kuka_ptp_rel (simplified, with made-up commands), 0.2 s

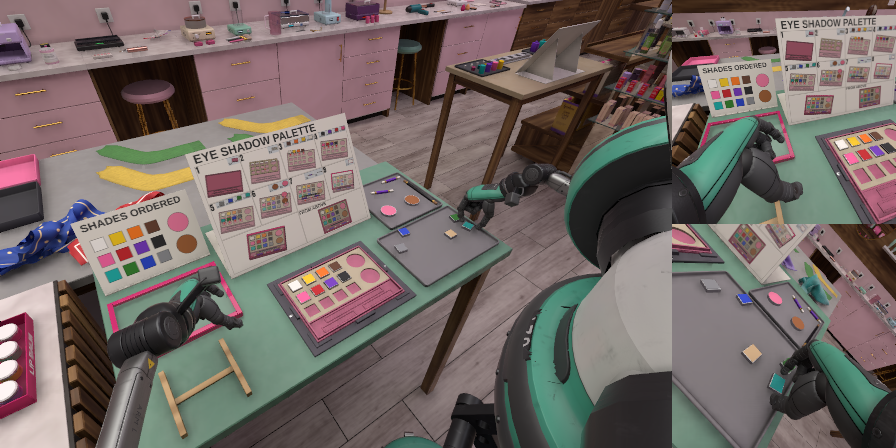R joints -49 34 50 105 70 -52 -25, 234 -576 29, 0 0 -100, 99 -15 0, 19, tips 15 23 125, 15 71 126, 7 44 75, -10 40 66, -21 39 60. L joints 65 40 -81 84 -90 33 -156, 539 31 107, -20 -53 -82, -94 35 0, 45, tips 15 -6 124, 15 -87 126, 6 -44 74, -10 -40 66, -22 -39 59. Torso joints 382. Base. Camera 171 262 658, 39 -65 -66, -85 -53 3

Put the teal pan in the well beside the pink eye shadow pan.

R: PTP_REL {A1 0.23, A2 0.18, A3 -0.28, A4 -0.48, A5 0.23, A6 0.13, A7 -0.51}
R: GRIP(19.3)
